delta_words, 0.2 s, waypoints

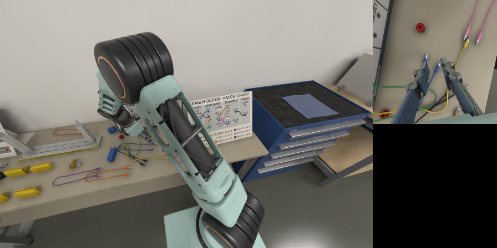R -206 581 454, 28 93 23, 62 1 -79, 28. Base. Head -14 46. Camera 707, 0 72 70, 100 0 0

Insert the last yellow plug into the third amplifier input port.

R right 27 up 1 near 21 cw 16 B500500500 E500500
